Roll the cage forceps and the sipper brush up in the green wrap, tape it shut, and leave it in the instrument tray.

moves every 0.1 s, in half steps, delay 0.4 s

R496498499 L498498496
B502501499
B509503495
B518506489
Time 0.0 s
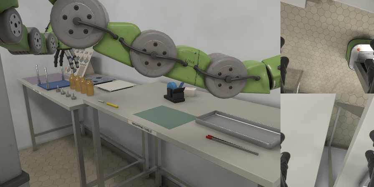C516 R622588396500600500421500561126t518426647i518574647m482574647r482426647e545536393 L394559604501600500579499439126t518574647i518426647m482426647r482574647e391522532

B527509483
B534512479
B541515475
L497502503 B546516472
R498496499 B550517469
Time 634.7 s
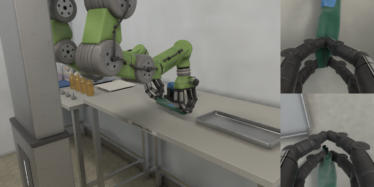C516 R547598509506599488411500454000t518495647i518505649m482507647r482492647e495541456 L519595559531582452417499444000t519502647i518492648m482489647r482506648e443554537

hold
hold
hold
hold
hold
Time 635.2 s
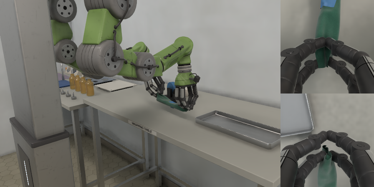C516 R548595509506599488411500454000t518495647i518505649m482507647r482492647e496539457 L520592560531582452417499444000t519502647i518492648m482489647r482506648e444553538

hold
hold
hold
hold
L498498499
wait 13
B500496500
B500486500
B500474500
B500463500
B500453500
B500445500
B500439499
B500436499
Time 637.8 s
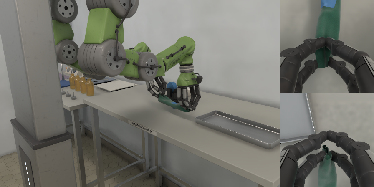C516 R552594505507599488411500454000t518495647i518505649m482507647r482492647e499539453 L523592556532581451417499444000t519502647i518492648m482489647r482506648e447553534

B500437500
B500439500
B500443500
B500449500
B500458500
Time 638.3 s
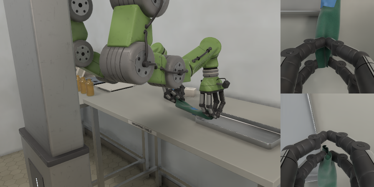C516 R571595480506599488411500454000t518495647i518505649m482507647r482492647e516539431 L542592531531582452417499444000t519502647i518492648m482489647r482506648e464553512

B500469499
B500481499
B500492500
hold
hold
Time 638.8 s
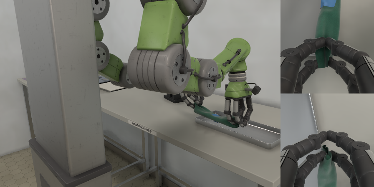C516 R587595459506599489411500454000t518495647i518505649m482507647r482492647e533539409 L559592510531582452417499444000t519502647i518492648m482489647r482506648e481553490

hold
hold
hold
hold
hold
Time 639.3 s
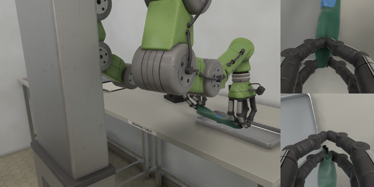C516 R588595458507599488411500454000t518495647i518505649m482507647r482492647e536539405 L560592508532582451417499444000t519502647i518492648m482489647r482506648e484553486

hold
hold
hold
hold
hold
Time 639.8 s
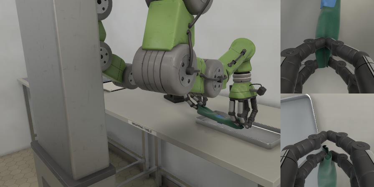C516 R589595457506599488411500454000t518495647i518505649m482507647r482492647e536539405 L560592508531582452417499445000t519502647i518492648m482489647r482506648e484553486

hold
hold
hold
hold
hold
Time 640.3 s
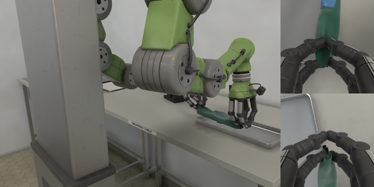C516 R589595457506599488411500454000t518495647i518505649m482507647r482492647e536539405 L560592508531582452417499444000t519502647i518492648m482489647r482506648e484553486

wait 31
R508500496500498500500 L507498495500498500500
R519500495 L513498490
R525500494500496500500 L516498490500496500500
R524500496 L516500490
R524500496500496500500 L516498490500496500500
R522498494501496498500 L516498490501496498500
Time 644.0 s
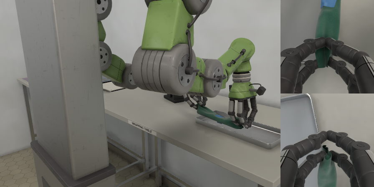C516 R589595457507599488411500454000t518495647i518505649m482507647r482492647e536539405 L561592508532582452417499444000t519502647i518492648m482489647r482506648e485553486

R521498496501496498500 L515498491501496498500
R519500495500496500500 L513500493500496500500
R521500496500496500500 L511500493500496500500
R518500496 L511500493
R517498498501496498500 L511500493500496500500
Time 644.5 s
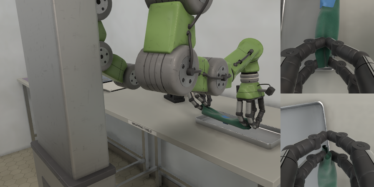C516 R596595456507599488413500451000t518495647i518505649m482507647r482492647e540539407 L565592505533582453419499442000t519502647i518492648m482489647r482506648e486553485

R515500497 L511500493500496500500
R517500498500496500500 L509500495501496498500
R516500500500496500500 L509500495501496498500
R513500500 L508500496500496500500
R510502500500496500500 L507500498500496500500
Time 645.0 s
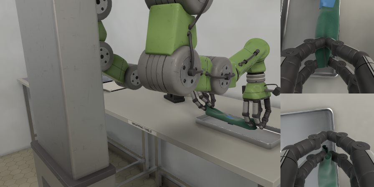C516 R601595456507599489414500448000t518495647i518505649m482507647r482492647e543539408 L569593504534582454421499439000t519502647i518492648m482489647r482506648e487553485

R510502500 L506500499
R510500500501496498500 L506500499500496500500
R509502502 L506502499
R507506501 L504504501
R507508501 L503508500
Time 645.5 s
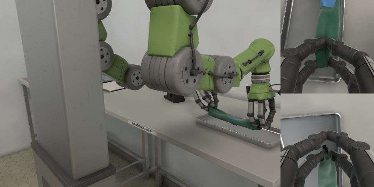C516 R605596456507599489416500445000t518495647i518505649m482507647r482492647e545538409 L571593503536582455423499436000t519502647i518492648m482489647r482506648e488553485

R507510501500500500500 L504510501
R504514501 L506514499
R503516500 L506514499
R504516501 L504516501
R503514502 L503516502
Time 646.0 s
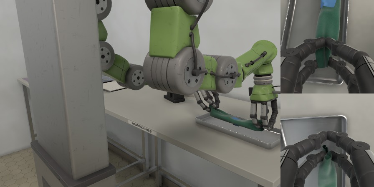C516 R608597456508599489417500444000t518495647i518505649m482507647r482492647e547538410 L573595503537582456424499435000t519502647i518492648m482489647r482506648e489553485

R503514502500498500500 L502516501
R503512502 L503512502501498498500
R504510501 L503510502
R503508502 L503508502
R503508502 L503508502
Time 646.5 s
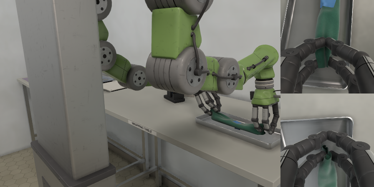C516 R610602457508599489417500444000t518495647i518505649m482507647r482492647e548540411 L575599504536582455424499435000t519502647i518492648m482489647r482506648e490554485

R503508502 L503508502
R503506502 L503508502
R502506504 L503508502
R503506502 L503506502
R503506502 L503506502
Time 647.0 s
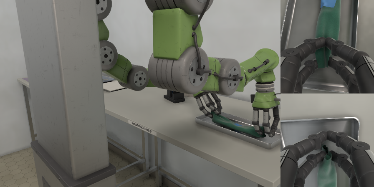C516 R611605458507599489418500443000t518495647i518505649m482507647r482492647e549541412 L576602505537582456424499435000t519502647i518492648m482489647r482506648e491554486

R505504504 L505506504
R505506504 L505506504
R505506504 L505504504
R505504504 L503504502
R503504502 L505502504
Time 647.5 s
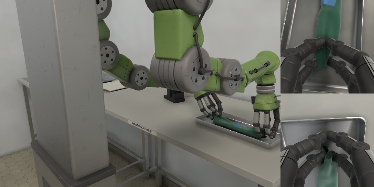C516 R612607459507599489418500443000t518495647i518505649m482507647r482492647e551541414 L577604506537582456424499435000t519502647i518492648m482489647r482506647e492554487

R503502502 L505502504
hold
R501500498
hold
hold
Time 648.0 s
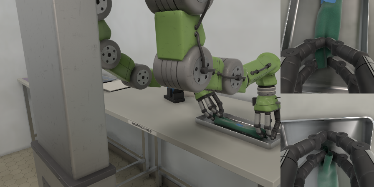C516 R614608460507599489418500443000t518495647i518505649m482507647r482492647e552541415 L579606507537582456424499435000t519502647i518492648m482489647r482506647e493554488

hold
hold
hold
hold
hold
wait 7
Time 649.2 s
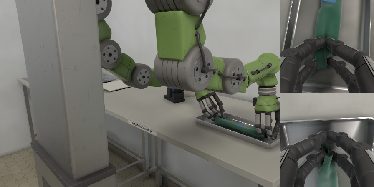C516 R614609461508599489418500443000t518495647i518505649m482507647r482492647e553541415 L580606507537582456424499435000t519502647i518492648m482489647r482506647e494553488

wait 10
Rt500515493i500476487m500478489r500522489 Lt500486492i500523488m500522489r500478488
Rt500502497i500491494m500492495r500509495 Lt500499497i500509494m500509494r500492494
Rt500482500i500517499m500516500r500485500 Lt500517500i500485499m500487499r500517499
Rt500470499i500531498m500530499r500471499 Lt500534500i500472500m500473500r500532500
Rt500474500i500534500m500533500r500468500 Li500469500m500470500r500535500
Rt500482499m500521499r500479499 Lt500521499i500479500m500481500r500522500
Rm500509500r500492500
Rm500502500r500498500 Lr500502500
Rt500499500 Li500499500
hold
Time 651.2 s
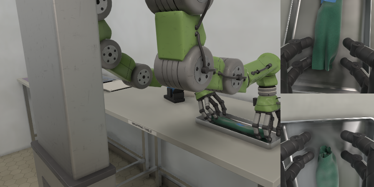C516 R614609461508599489418500443050t518466647i518533647m482535647r482465647e553541415 L580606507537582456424499435051t519534647i518467647m482465647r482535647e494553488

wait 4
R498496499
hold
R498494499 L497494500
R498492499 L497492500
R498488499 L496488502
R498486499 L496486502
R498484499 L495482503
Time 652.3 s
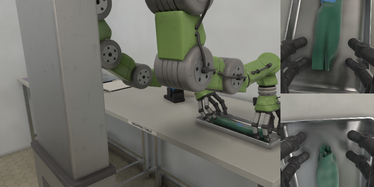C516 R614608461508599489418500443062t518461646i518539647m482539647r482461647e553541415 L580606507537582456424499435062t519539646i518461647m482461647r482539647e494553488

R498482499 L493482505
R500478497 L493478505
R500476497 L493476505
R500474497 L493476505
R498474496 L493474505
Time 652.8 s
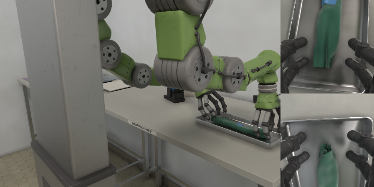C516 R614606461508599489418500443062t518461646i518539647m482539647r482461647e553540415 L579603508537582456424499435062t519539646i518461647m482461647r482539647e494553489

R498474496 L493474505
hold
R498494499 L497494500
hold
hold
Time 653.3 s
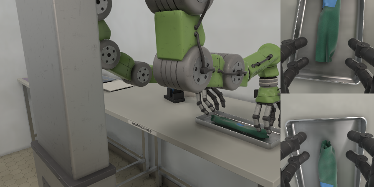C516 R615600460508599489418500443062t518461646i518539647m482539647r482461647e553538415 L578598510537582456424499434062t519539646i518461647m482461647r482539647e493551489

R496498502502494501500t500503500i500497500m500497500r500503500 L494496501
R495498506502486501500t500505500i500495500m500495500r500505500 L489494501
R493498509500482503500t500505500m500495500r500505500 L484492500
R490500510500478503500t500505500i500495500m500495500r500505500 L483492502
R490498513502476504500t500501500i500498500m500498500r500502500 L482492504
